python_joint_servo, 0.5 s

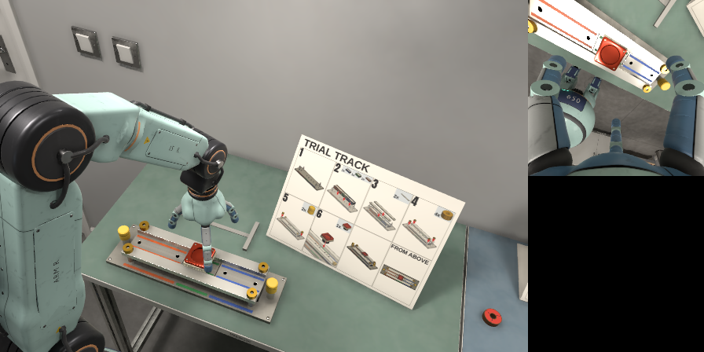R joints 15 5 126 2 45 74, 347 -91 193, 0 0 -100, -1 -100 0, 142, tips 0 -82 147, 71 41 146, -71 41 147. Torso joints 312. Base. Camera -194 -376 1011, 67 20 -71, 34 -94 6
arm.servo_j([0.261, 0.084, 2.196, 0.038, 0.779, 1.291])
arm.gripper.move(0.142)
arm.move_thumb(0.000, -0.082, 0.147)
arm.move_index(0.071, 0.041, 0.146)
arm.move_middle(-0.071, 0.041, 0.147)
torso.move(0.312)
base.move(0.000, 0.000, 0.000)

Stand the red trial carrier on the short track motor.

arm.servo_j([0.448, 0.022, 2.161, 0.048, 0.887, 1.101])
